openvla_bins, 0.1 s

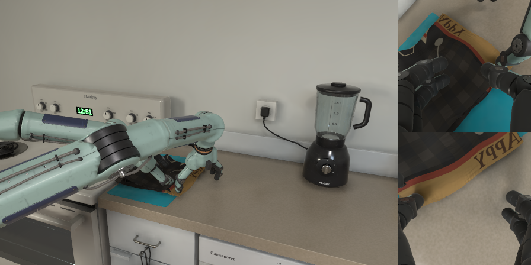R -5 175 1146, -11 70 71, 86 -30 42, 129, tips 0 -77 177, 15 75 178, -15 75 178. L -123 146 1140, 48 49 73, 45 58 -68, 50, tips 0 37 177, 15 -35 178, -15 -36 178. Camera 569, 1 -95 -32

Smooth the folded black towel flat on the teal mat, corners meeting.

128 128 128 128 128 128 216 128 128 128 128 128 128 128 128 128 130 128 129 128 128 128 84 128 128 128 128 128 128 128 128 128
